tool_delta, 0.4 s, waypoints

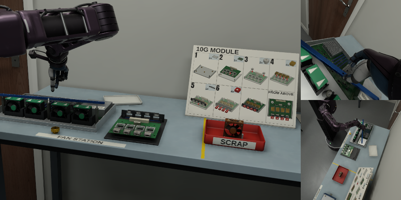R -344 338 1128, -11 99 -2, -14 0 99, 31, tips 12 18 105, 20 62 105, 5 61 105, -8 34 56, -18 33 50. Base. Camera 447, 2 31 95, 100 -5 0

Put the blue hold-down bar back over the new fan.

R499500511500500500499t500501500i500500500m500499500r499500500l500500500 B500500500
